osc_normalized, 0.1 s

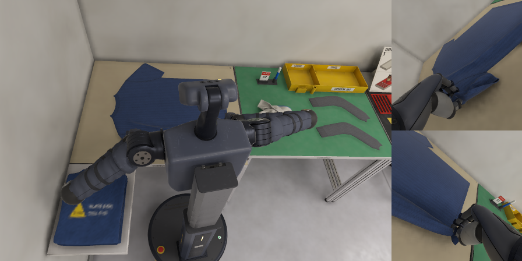R 376 -260 62, 1 0 -100, 98 -18 1, 0, tips 14 49 121, 22 55 126, 3 54 125, -12 47 122, -28 50 109. L 350 240 58, 7 -1 -100, -98 18 -7, 2, tips 16 -42 121, 21 -58 124, 4 -59 124, -13 -56 122, -27 -59 109. Base. Camera -456 216 1338, 54 -19 -82, -21 -97 9

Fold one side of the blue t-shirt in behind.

[0.000, 0.000, 0.000, 0.000, 0.000, 0.000, 1.00, 0.000, 0.000, 0.000, 0.000, 0.000, 0.000, 0.000, 0.000, 0.000, 0.000, 0.000, 0.000, 0.000, 0.000, 0.000, 0.031, -0.005, 0.061, 0.000, 0.000, 0.000, 1.00, 0.000, 0.000, 0.000, 0.000, 0.000, 0.000, 0.000, 0.000, 0.000, 0.000, 0.000, 0.000, 0.000, 0.000, 0.000, 0.000, 0.000, 0.000]
